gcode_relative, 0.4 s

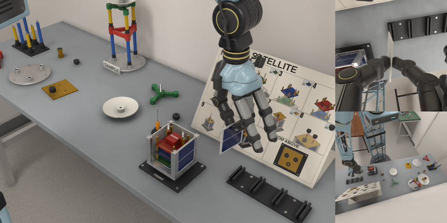R 420 -469 197, -3 -8 -100, -48 -87 9, 0, tips 0 -12 175, 30 98 175, 0 8 177, -30 107 171. Base. Camera -328 -622 774, 74 33 -59, 41 -91 0

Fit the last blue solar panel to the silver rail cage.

G91 G1 X-26.6 Y61.0 Z25.8 A1.1 B-0.6 C-28.9 S0.0
